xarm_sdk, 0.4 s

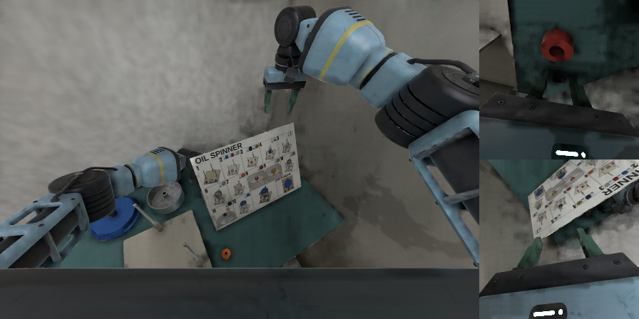R 621 -127 361, 0 0 -100, -12 99 0, 68. L 650 106 18, 41 -44 -80, 73 68 0, 43. Base. Camera 145 0 634, 67 0 -74, 0 -100 0
right.set_servo_cartesian([621.3, -127.3, 361.4, 180.0, 0.0, -173.0])
right.set_gripper_position(523)
left.set_servo_cartesian([650.2, 106.3, 17.8, -179.9, 37.3, 132.9])
left.set_gripper_position(331)
base.move(0.0, 0.0, 0.0)

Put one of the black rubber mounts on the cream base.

right.set_servo_cartesian([621.3, -127.6, 361.1, 180.0, 0.0, -173.0])
left.set_servo_cartesian([649.6, 106.1, 17.2, -179.9, 37.3, 133.4])
left.set_gripper_position(16)
base.move(-0.3, 0.1, 0.0)
